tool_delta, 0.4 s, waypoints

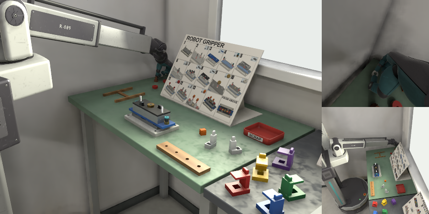R 4 524 1712, -22 96 19, 67 0 74, 0, tips 18 33 104, 19 61 104, 7 33 80, -8 30 73, -18 31 64. Base. Camera 529, 0 38 93, 100 0 0

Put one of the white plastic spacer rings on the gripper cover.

R503499488t500502499i500498500m500499499r500499497l501500499 B500500500
